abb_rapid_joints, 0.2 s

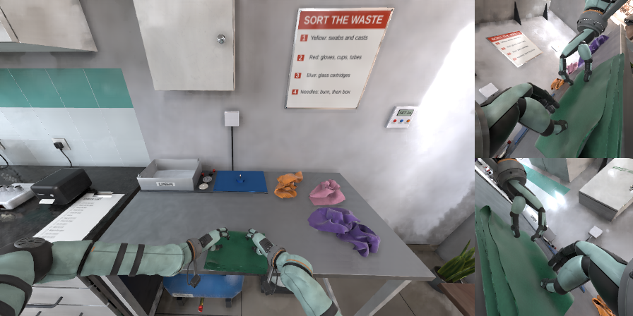R joints 8 13 -26 106 29 -39 6, 468 -40 25, 46 32 -83, 68 47 56, 25, tips 12 21 105, 18 59 105, 3 59 105. L joints 58 53 -92 105 125 31 -68, 470 66 25, 40 -40 -83, -58 59 -56, 25, tips 13 -21 105, 18 -59 105, 3 -59 105. Torso joints 334. Base. Head 2 27. Camera 107 3 600, 87 2 -49, 3 -100 0
T_ROB_R: MoveAbsJ [8.2,13.5,-26.3,106.5,28.9,-39.1,6.1], vmax, fine, tool0;
T_ROB_R: g_MoveTo 25.1;
T_ROB_R: Set_thumb [12.5,21.2,104.5];
T_ROB_R: Set_index [18.0,58.9,105.3];
T_ROB_R: Set_middle [3.2,58.9,105.3];
T_ROB_L: MoveAbsJ [57.8,52.8,-92.4,104.7,124.8,31.5,-68.0], vmax, fine, tool0;
T_ROB_L: g_MoveTo 24.8;
T_ROB_L: Set_thumb [13.0,-21.4,104.6];
T_ROB_L: Set_index [17.7,-58.8,105.4];
T_ROB_L: Set_middle [3.3,-58.6,105.0];
Set_torso [333.7];
Set_base [0.0,0.0,0.0];
Set_head [1.5,27.1];

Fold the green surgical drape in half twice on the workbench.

T_ROB_R: MoveAbsJ [8.2,13.5,-26.3,106.4,28.9,-38.9,6.0], vmax, fine, tool0;
T_ROB_R: g_MoveTo 27.8;
T_ROB_R: Set_thumb [12.6,17.9,104.8];
T_ROB_R: Set_index [18.0,58.9,105.2];
T_ROB_R: Set_middle [3.3,58.9,105.3];
T_ROB_L: MoveAbsJ [57.6,52.7,-92.4,104.8,124.7,31.7,-68.1], vmax, fine, tool0;
T_ROB_L: g_MoveTo 27.8;
T_ROB_L: Set_thumb [12.0,-18.3,104.6];
T_ROB_L: Set_index [17.7,-59.0,105.1];
T_ROB_L: Set_middle [3.3,-58.8,105.1];
Set_base [-0.2,0.0,0.0];
